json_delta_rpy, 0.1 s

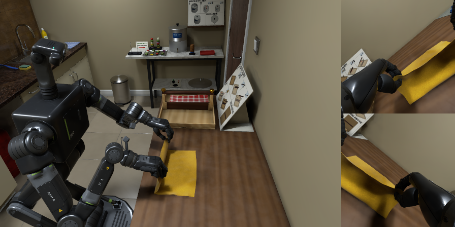R 486 -135 92, 34 5 -94, 94 9 34, 0, tips 16 46 121, 23 56 125, 6 54 124, -10 43 56, -22 42 51. L 489 103 89, 34 -5 -94, -94 10 -34, 0, tips 15 -46 122, 24 -56 125, 5 -55 124, -10 -43 56, -22 -42 51. Base. Camera 633 -811 833, -11 84 -54, 99 10 -4

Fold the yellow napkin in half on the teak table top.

{"right": {"position": {"x": 0.9, "y": 0.1, "z": 0.2}, "rotation": {"roll": 0.2, "pitch": 1.3, "yaw": 0.0}}, "left": {"position": {"x": 0.8, "y": 0.2, "z": 0.9}, "rotation": {"roll": 0.2, "pitch": 1.3, "yaw": 0.0}}}
